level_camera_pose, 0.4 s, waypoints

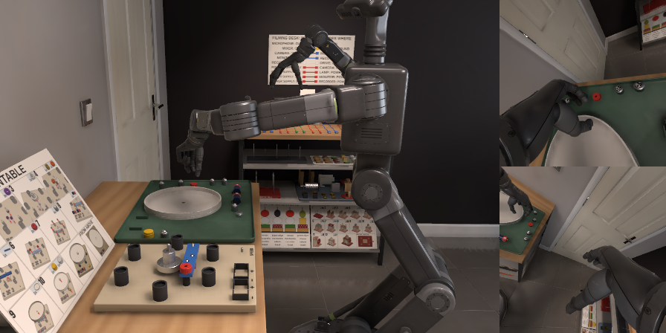R 149 171 1714, 0 100 0, -97 0 24, 96, tips 15 -12 123, 21 106 124, 4 106 125, -13 107 122, -28 104 102. L -193 442 1441, 0 100 0, 55 0 -83, 36, tips 15 -21 124, 24 -72 125, 6 -73 125, -10 -40 66, -21 -39 60. Base. Camera 524, 0 28 96, 100 -1 0
R537543678500600500403500524096t500500500i500500500m500500500r500500500l500500500 L452610610500600500555500417036t500500500i500500500m500500500r500500500l500500500 B500500500

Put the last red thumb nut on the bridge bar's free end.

L449619625500600500556500417036m499501500
